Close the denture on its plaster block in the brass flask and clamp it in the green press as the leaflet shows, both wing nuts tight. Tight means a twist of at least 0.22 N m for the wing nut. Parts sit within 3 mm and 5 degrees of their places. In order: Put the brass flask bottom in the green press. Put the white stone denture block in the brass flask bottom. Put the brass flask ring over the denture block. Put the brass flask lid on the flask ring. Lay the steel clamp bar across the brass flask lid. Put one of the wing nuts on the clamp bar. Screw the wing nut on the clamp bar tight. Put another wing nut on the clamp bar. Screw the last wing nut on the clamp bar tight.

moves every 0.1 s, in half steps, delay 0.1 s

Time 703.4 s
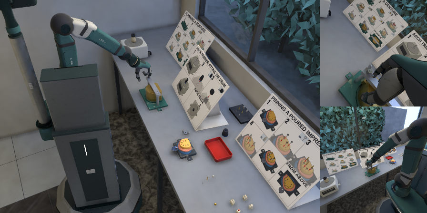C541 R479756602500600500586500551028t515517625i515577626m506543574e396648549

hold
hold
R491500499
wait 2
R492500501i503486498
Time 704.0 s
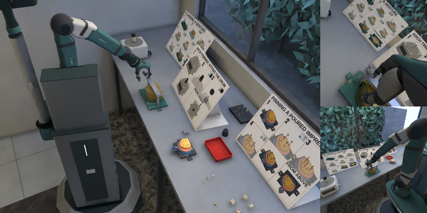C541 R479755602500600500586500551028t515517625i515577625m506543574e396648549

R490500502
hold
R489500500498498501500
R488500502i502485497
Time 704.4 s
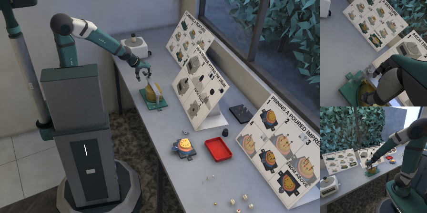C541 R478755602500600500586500551028t515517625i515578626m506543574e396648549

R488500502500498500500
R488502502
Ri503484497
R488500502i503483497
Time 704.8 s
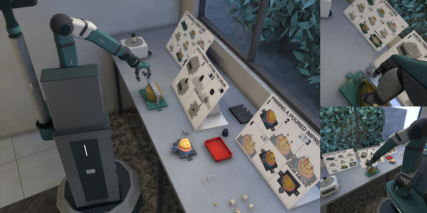C541 R478756602500600500586499551029t515517625i514578625m506543574e396648549

R486500503
R486500503498496501500
Ri503482497
R487500505
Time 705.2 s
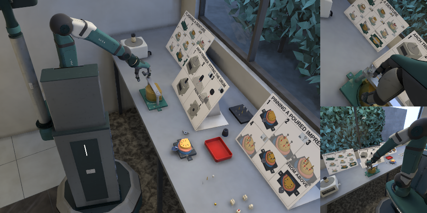C541 R478756602500600500585500552029t515517625i514579625m506543574e395648549

Ri504481497
R487500505
Ri504480497
R485500506
